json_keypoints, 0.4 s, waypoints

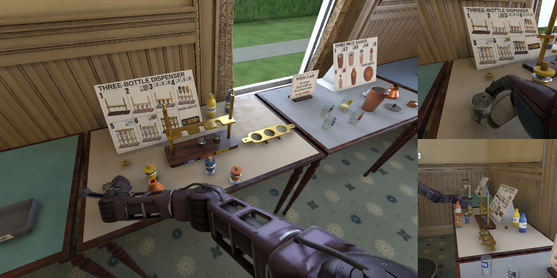R 599 155 29, 43 54 -72, 78 -62 0, 30, tips 13 16 104, 20 60 105, 5 58 105, -8 34 50, -18 34 45. Base. Head -23 43. Camera 128 -33 615, 67 -28 -68, -39 -92 0
{"arm": {"points": [547.2, 89.6, 115.4, 579.6, 170.1, 29.0, 618.4, 139.4, 29.0], "thumb": [12.6, 16.5, 104.5], "index": [20.2, 59.5, 105.4], "middle": [5.0, 57.7, 105.2], "ring": [-8.3, 34.2, 50.2], "little": [-18.0, 33.8, 45.2]}, "base": [0.0, 0.0, 0.000], "head": [-0.398, 0.752]}

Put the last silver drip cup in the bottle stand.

{"arm": {"points": [557.5, -26.9, 200.3, 589.0, 69.0, 133.2, 614.7, 47.7, 123.9], "thumb": [12.6, 23.2, 103.8], "index": [19.1, 55.8, 105.0], "middle": [5.0, 56.6, 104.5], "ring": [-8.3, 34.3, 50.1], "little": [-17.9, 33.8, 45.1]}}
